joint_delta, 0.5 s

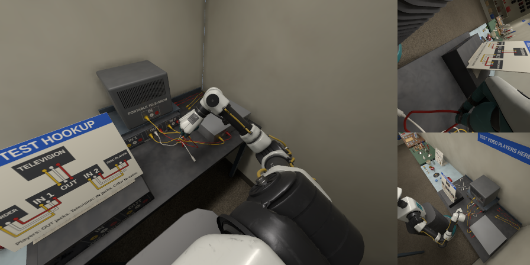R joints 17 50 118 91 -90 -73, 433 -278 197, 37 7 -93, -17 99 0, 0, tips 15 43 125, 17 52 126, 7 45 63, -10 43 56, -22 42 51. Torso joints 366. Base. Head -38 45. Camera 67 -55 668, 53 -43 -73, -62 -79 1

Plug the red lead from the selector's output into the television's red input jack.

R532485476497472497500t502520492i504479491m500500501r500500500l501499500 B500500500
